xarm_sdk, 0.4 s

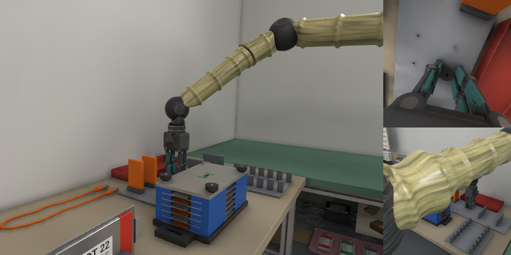R 893 -253 848, 0 0 -100, 96 -29 0, 32. Base. Camera 596 612 1130, 27 -96 -13, -96 -27 3
arm.set_servo_cartesian([893.2, -253.5, 848.4, -179.8, -0.2, 73.1])
arm.set_gripper_position(245)
base.move(0.0, 0.0, 0.0)

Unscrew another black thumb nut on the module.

arm.set_servo_cartesian([893.3, -253.1, 852.2, -179.9, -0.2, 73.1])
arm.set_gripper_position(305)
